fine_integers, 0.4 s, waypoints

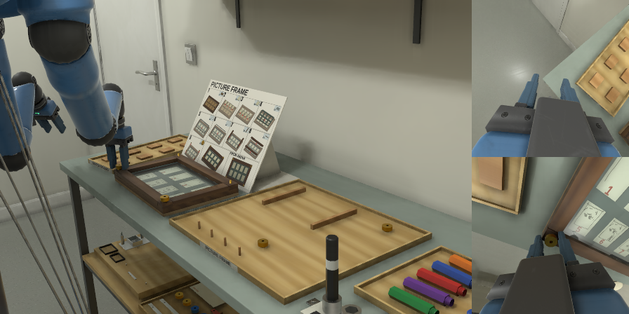R 435 243 907, 1 0 -100, 46 -89 0, 33. L 393 576 981, 49 29 -82, 51 -86 0, 46. Base. Camera -427 -1257 1470, 64 70 -31, 73 -68 -5
43516,24285,90726,-30505,-7469,-88,3251,39320,57574,98126,-27561,-7500,-8581,4617,0,0,0

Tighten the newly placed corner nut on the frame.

43487,24237,90752,-25162,-18849,36,3251,39368,57581,98096,-27559,-7499,-8579,4617,-1,1,0
